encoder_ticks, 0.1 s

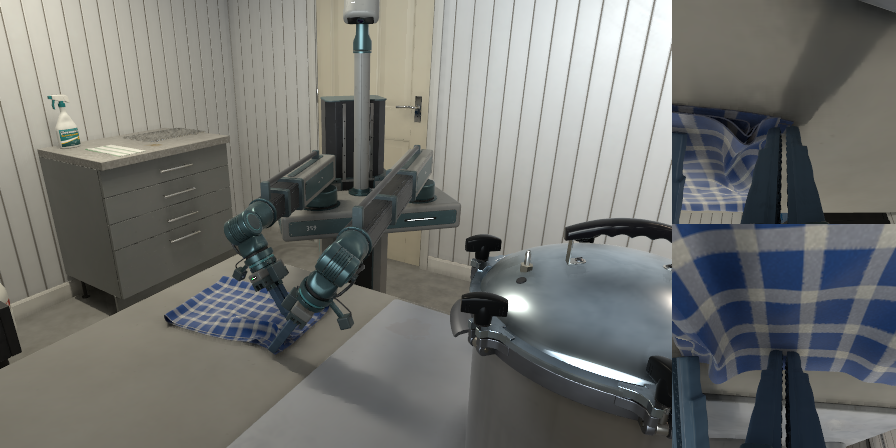R joints 28 63 63 33 -81 -76, 610 -318 19, 39 41 -83, -71 70 1, 3. L joints -31 205 207 34 -87 -85, 693 -366 18, -24 -51 -83, 91 -42 0, 4. Torso joints 487. Camera 1536 -403 597, -92 18 -35, 20 98 -1
2363,63,63,2425,1128,1187,3,1699,205,207,2435,1061,1080,4,487

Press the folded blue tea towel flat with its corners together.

2362,63,63,2424,1129,1187,6,1698,205,206,2433,1065,1079,7,487
